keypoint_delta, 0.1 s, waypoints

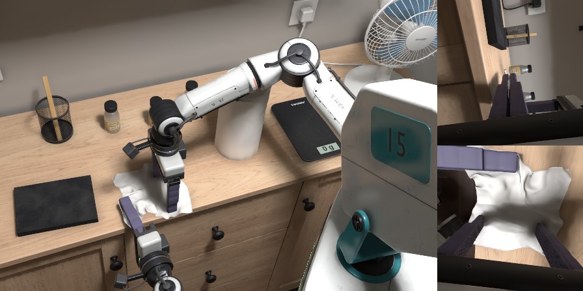R -37 1109 795, 0 100 0, -36 0 93, 100. L -125 1098 741, -45 5 89, -2 -100 4, 2. Camera 1962, 7 76 65, 100 -9 0

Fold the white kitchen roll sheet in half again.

R500509509502499491496501505 L499500505498505499498496500
